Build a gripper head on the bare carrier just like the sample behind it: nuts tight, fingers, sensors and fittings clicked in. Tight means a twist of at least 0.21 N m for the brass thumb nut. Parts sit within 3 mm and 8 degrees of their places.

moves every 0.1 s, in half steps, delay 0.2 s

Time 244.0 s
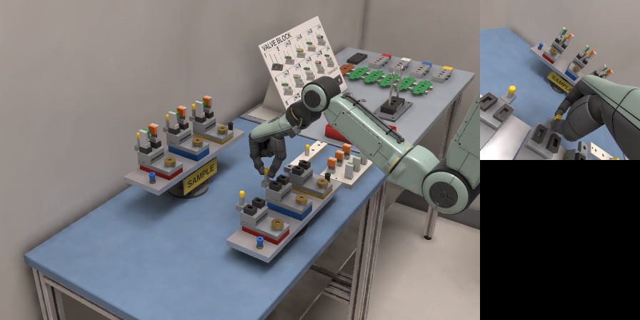C530 R519693566500600500417500555000t520543648i522568649m509554576r487552568e611663503

R500518500
R500522500
R500524500
R500524500t504534485
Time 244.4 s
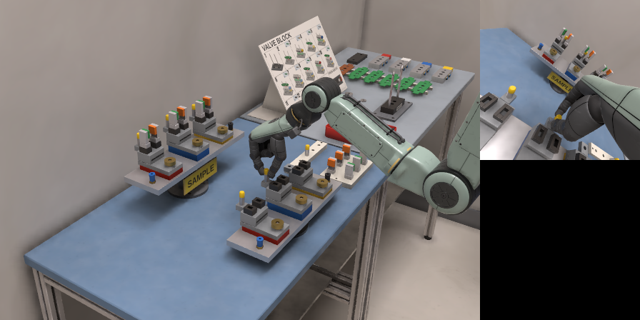C530 R519693566499600500417499555000t520543648i522568649m509554576r487552568e611663502

R498502501
hold
hold
hold
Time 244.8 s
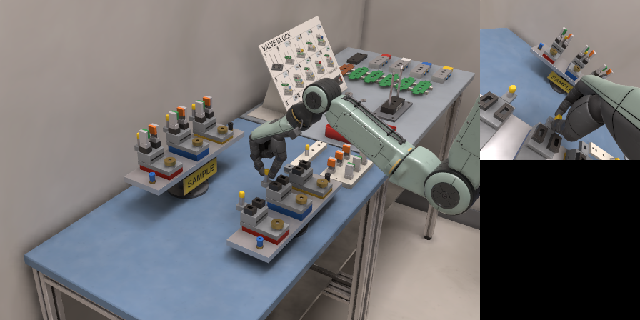C530 R520693566499600500417499555000t520543648i522567649m509554575r487552568e611663502

hold
hold
Rt502518494i503484494
R499502498t500501500i500500501
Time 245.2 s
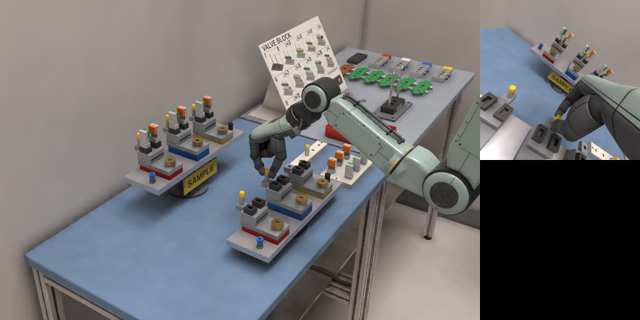C530 R519693566500600500417500556000t520542648i522567649m509554575r487552568e611663502

Rt500499500i500501500
R498500501
Rt500500499i500500499
R500496500t501500499i500501499
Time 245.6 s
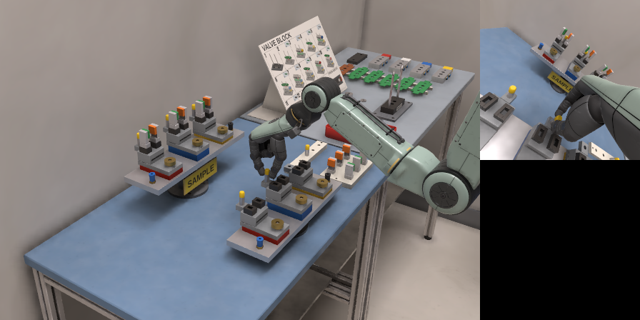C530 R519693566500600500417500556002t519540649i522569650m509554575r487552568e611663502

R500480500t500496500i499505500m500500501r500500501
R502468504t500492500i498511500m500500502r500498505
R512470528i498510501m500499508r500499506
R525480557t500496501i499506501m500499505r500499506
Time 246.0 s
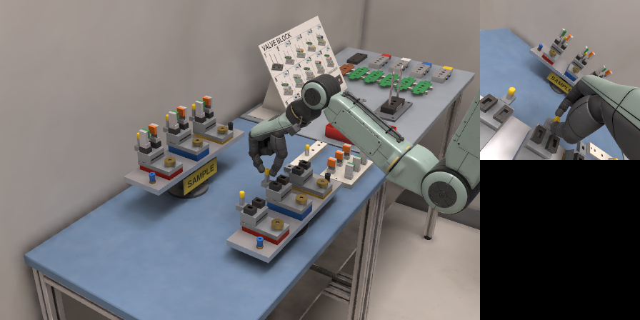C530 R519690566500600500417500555006t519537648i521572649m509554576r487552568e611663503

R537494584m499499509r500499506
R545510600t500501500r500498505
R548518610m499500506r500499504
R549522612m500500503
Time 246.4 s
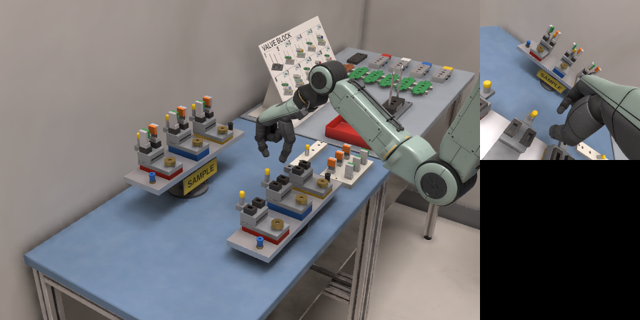C530 R526688580500600500417500555015t519532649i520580650m508552584r487549576e609662508

R550524609m500500503
R549526607r500500501
R549530607
R549532607
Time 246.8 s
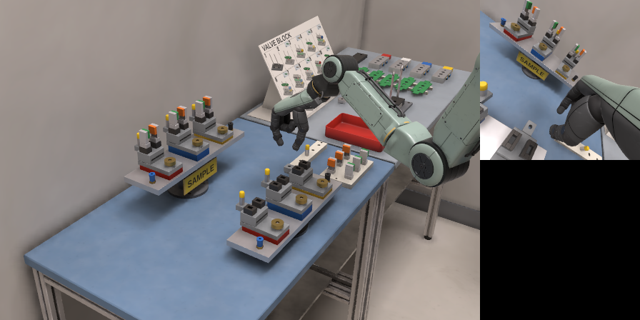C530 R536693604500600499417500555014t519533648i520580650m508552589r487549579e608659520

R548536606
R544538601
R539540588
R533544573
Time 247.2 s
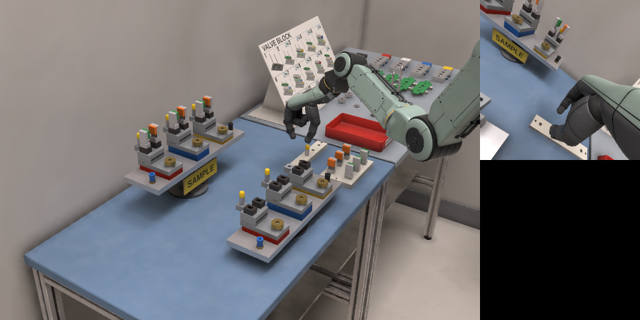C530 R547700628500600499417500555014t519533648i520580650m508552590r487549580e608652535

R520548548
R509550522
R504544507
R497532499
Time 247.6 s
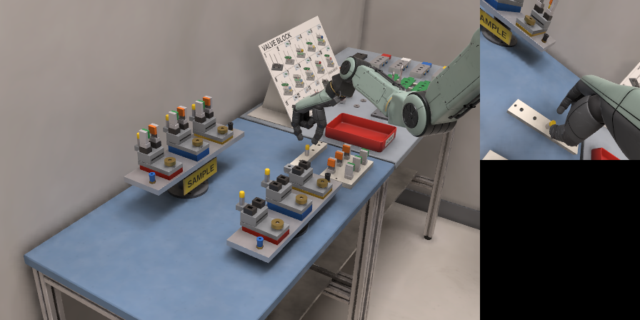C530 R553710642500600499417500555014t519533648i520580650m508552590r487549580e609644548

R496516497
hold
hold
hold
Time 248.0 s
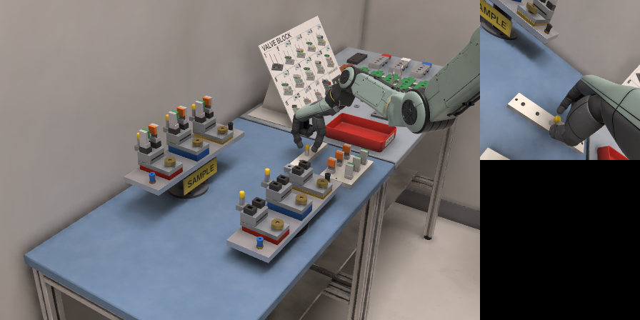C530 R553716642500600500417500555014t519533648i520580650m508552590r487549580e608643550

Rt500502500i500496500
R500498500t500504500i500495500
Ri500494500
R500502500t500504500i501494500
Rt500503500i501494500
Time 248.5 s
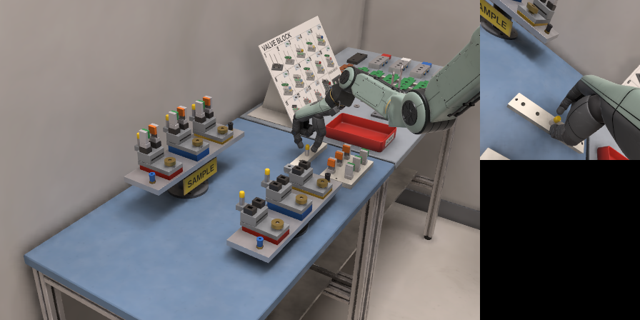C530 R553716642500600500417500555011t519534648i520577650m508552590r487549580e608643549

R500502500t500503500i501494500
Rt500503500i500494500
R500502500t500503500i500494500
Rt500499500i500498499
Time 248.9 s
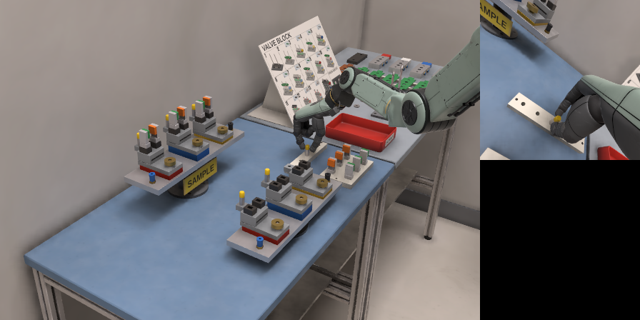C530 R553716642500600500417500555004t519538648i522570650m508552590r487549580e608643549

R500498500t501506498i502492497m500500498r500500499
R500484500t501513496i502487495m500500496r500500496
R499466498t502519494i503483493
R495448482t502517495m500500496r500500496
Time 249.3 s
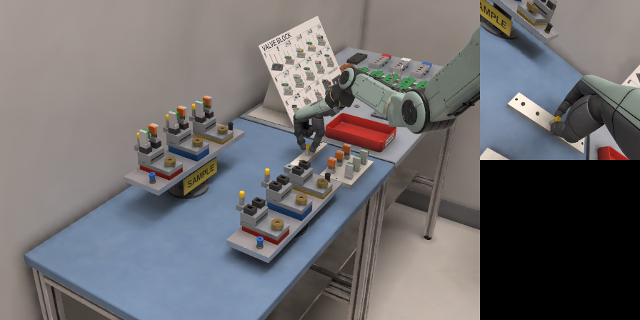C530 R553716642500600500417500555002t519538649i522567650m508552589r487549580e608643549

R489440465t502517495m500500496r500500497
R482444444i503484494r500500497
R474450428m500500496r500500497
R468456413m500500496r500501497
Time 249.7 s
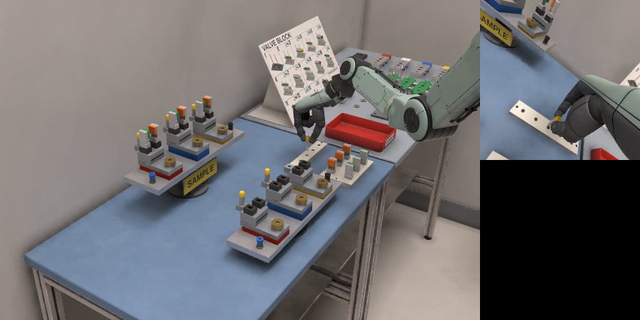C530 R552706639500600501417499556000t519540648i522566650m508552584r487549575e609647545

R466456400
R465460394m500500496r500501497
R463464393
R465472399m500501497r500501497
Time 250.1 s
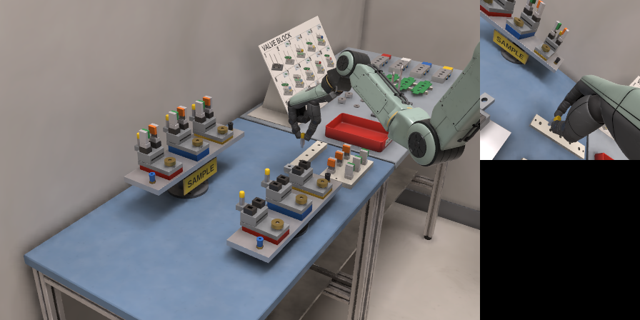C530 R546696621500600501417499556000t519541648i522567650m508552580r487550571e609655530

R469480410
R475488425
R479496439
R485508458
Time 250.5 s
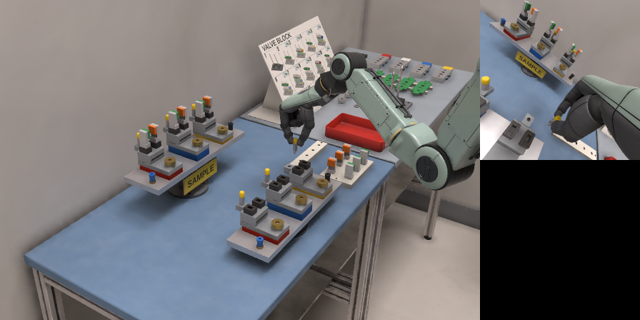C530 R539689599500600501417499556000t519541648i522567650m508553576r487551568e610660517

R492518480
R497516495
R500508500
hold
